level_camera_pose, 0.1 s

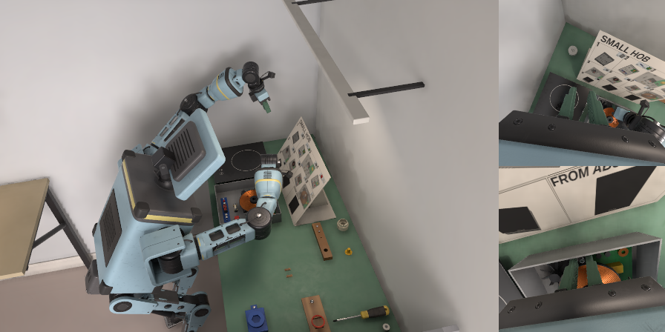R -7 1401 1282, 1 100 0, 17 0 -99, 16. L -7 1101 1542, 28 96 9, 35 -1 -93, 22. Base. Camera 1454, -5 68 73, 100 8 0
R498850570501600500517500401016 L498775635528596509535499407022 B500500500

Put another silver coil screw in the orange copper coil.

R498849570
